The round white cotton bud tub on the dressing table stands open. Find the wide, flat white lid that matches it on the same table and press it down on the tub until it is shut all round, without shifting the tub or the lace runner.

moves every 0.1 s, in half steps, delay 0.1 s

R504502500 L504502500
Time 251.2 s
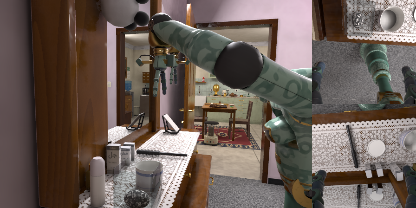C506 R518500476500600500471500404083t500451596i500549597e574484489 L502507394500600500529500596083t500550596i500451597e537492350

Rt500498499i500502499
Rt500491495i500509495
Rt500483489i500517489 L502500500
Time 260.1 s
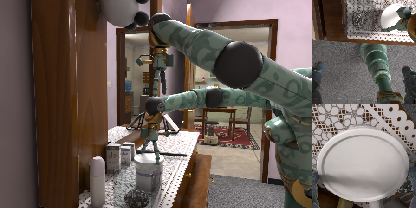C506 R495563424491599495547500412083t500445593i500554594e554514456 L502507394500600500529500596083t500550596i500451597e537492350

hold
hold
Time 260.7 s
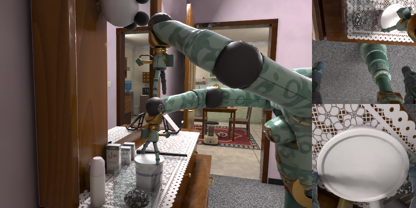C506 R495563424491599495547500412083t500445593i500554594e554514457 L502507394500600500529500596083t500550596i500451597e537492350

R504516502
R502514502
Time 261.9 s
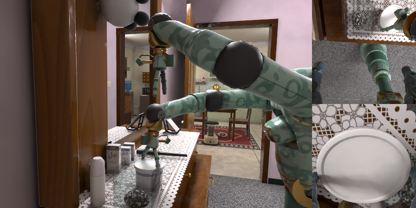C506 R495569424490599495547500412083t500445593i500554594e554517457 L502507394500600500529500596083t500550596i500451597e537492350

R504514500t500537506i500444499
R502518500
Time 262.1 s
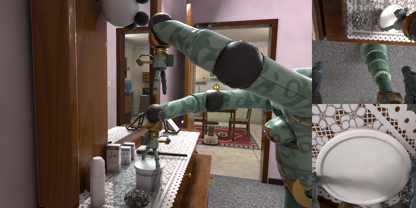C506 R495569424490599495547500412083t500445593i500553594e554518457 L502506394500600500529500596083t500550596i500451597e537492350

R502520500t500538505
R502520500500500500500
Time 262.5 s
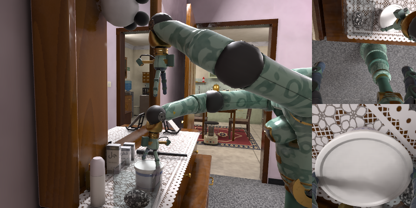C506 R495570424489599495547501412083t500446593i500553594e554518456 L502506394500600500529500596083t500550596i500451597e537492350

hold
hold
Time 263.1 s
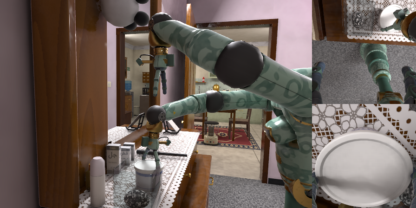C506 R495570424490599495547501412083t500445593i500553594e554518456 L502506394500600500529500596083t500550596i500451597e537492350

R504494500t500497499i500503498
R506476499t500490492i500509494
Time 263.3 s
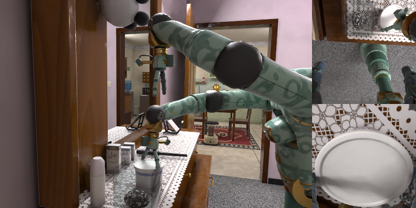C506 R495570424490599495547501412083t500442592i500556593e554518457 L502507394500600500529500596083t500550596i500451597e537492350

R506458503t500488489i500516488
R509442511t500492493i500510493
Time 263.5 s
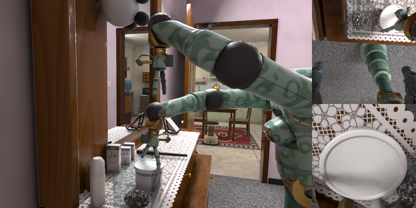C506 R496566424490599495547500412083t500437588i500561590e554517457 L502507394500600500529500596083t500550596i500451597e537492350

R513430517t500498498i500503498
R518426521t500501501
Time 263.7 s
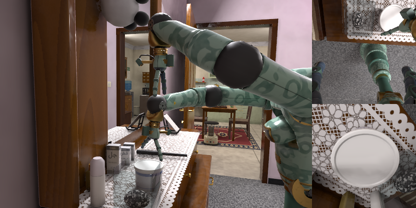C506 R496561425490599495547500412083t500432583i500567585e555513460 L502506394500600500529500596083t500550596i500451597e537492350

R520430522
R518442521t500501501
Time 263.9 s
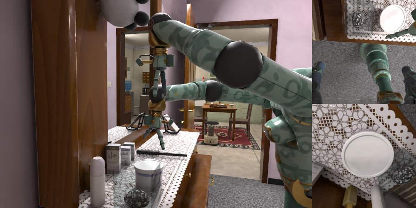C506 R498551428490599495547500412083t500432584i500567585e555508463 L502506394500600500529500596083t500550596i500451597e537492350

R513458517
R509478509
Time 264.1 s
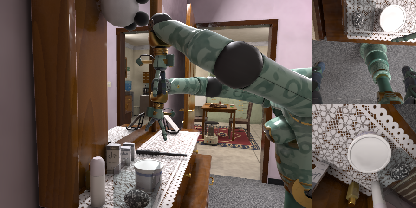C506 R500545430490599495547500412083t500433584i500567586e556504467 L502506394500600500529500596083t500550596i500451597e537492350

hold
hold
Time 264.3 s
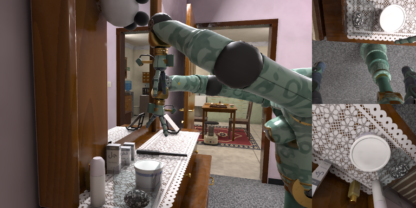C506 R500543431490599495547500412083t500433585i500567586e557503468 L502506394500600500529500596083t500550596i500451597e537492350

hold
hold
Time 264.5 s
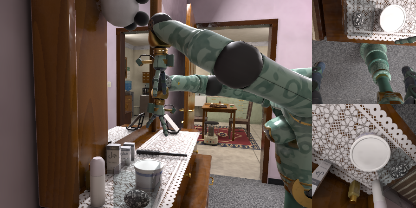C506 R500543431490599495547500412083t500433585i500567586e557503468 L502507394500600500529500596083t500550596i500451597e537492350

hold
hold
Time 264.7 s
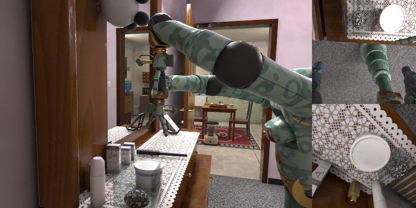C506 R500543431490599495547500412083t500433585i500567586e557503468 L502507394500600500529500596083t500550596i500451597e537492350

hold
hold
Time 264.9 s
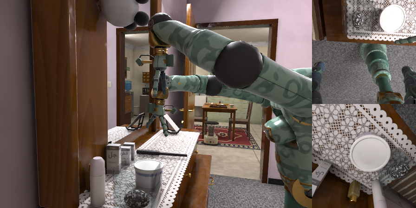C506 R500543431490599495547500412083t500433585i500567586e557503468 L502506394500600500529500596083t500550596i500451597e537492350

hold
hold
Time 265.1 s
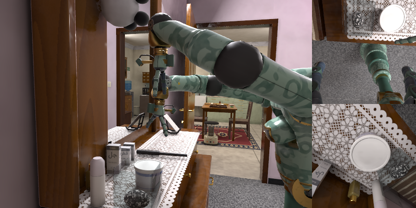C506 R500543431490599495547500412083t500433585i500567586e557503468 L502507394500600500529500596083t500550596i500451597e537492350

hold
hold
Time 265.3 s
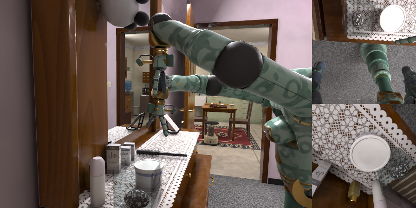C506 R500543431490599495547500412083t500433585i500567586e557503468 L502507394500600500529500596083t500550596i500451597e537492350

hold
hold
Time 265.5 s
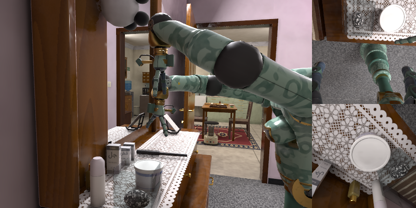C506 R500543431490599495547500412083t500433585i500567586e557503468 L502507394500600500529500596083t500550596i500451597e537492350

hold
hold
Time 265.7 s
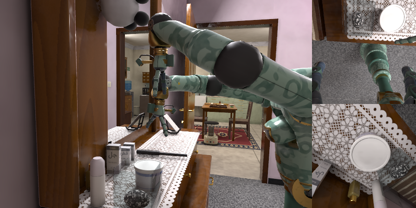C506 R500543431490599495547500412083t500433585i500567586e557503468 L502507394500600500529500596083t500550596i500451597e537492350

done
